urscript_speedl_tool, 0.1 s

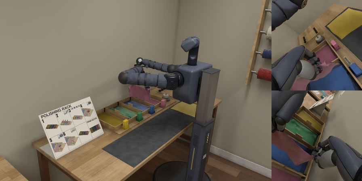R 4 803 2136, 0 100 0, -65 0 -76, 0, tips 16 48 120, 24 54 125, 5 36 119, -10 43 56, -22 42 51. L 130 803 2027, 0 100 0, -66 0 -75, 0, tips 18 -36 123, 23 -51 124, 7 -46 125, -10 -43 56, -22 -42 51. Base. Camera 1009, 1 38 93, 100 -4 0

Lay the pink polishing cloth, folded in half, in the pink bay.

speedl(in_tool([-0.013, 0.016, 0.063, 0.00, 0.00, 0.00]), a=5) # right
rq_move(255) # right
set_thumb([0.000, 0.000, 0.000]) # right
set_index([0.000, 0.000, 0.000]) # right
set_middle([0.000, 0.000, 0.000]) # right
set_ring([0.000, 0.000, 0.000]) # right
set_little([0.000, 0.000, 0.000]) # right
speedl(in_tool([-0.018, 0.014, 0.062, 0.00, 0.00, 0.00]), a=5) # left
rq_move(255) # left
set_thumb([0.000, 0.000, 0.000]) # left
set_index([0.000, 0.000, 0.000]) # left
set_middle([0.000, 0.000, 0.000]) # left
set_ring([0.000, 0.000, 0.000]) # left
set_little([0.000, 0.000, 0.000]) # left
set_base([0.000, 0.000, 0.00])
